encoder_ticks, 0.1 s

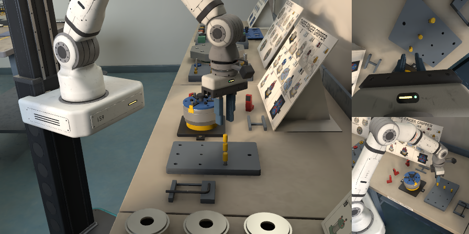R joints -1 31 105 0 44 23, 584 5 93, 0 0 -100, -39 -92 0, 24. Torso joints 524. Base. Camera 981 -771 468, -53 75 -39, 83 56 -5
2042,2403,3240,2050,2550,2313,24,524,0,0,2048

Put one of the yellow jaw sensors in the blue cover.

2045,2426,3242,2048,2522,2312,24,524,0,0,2048
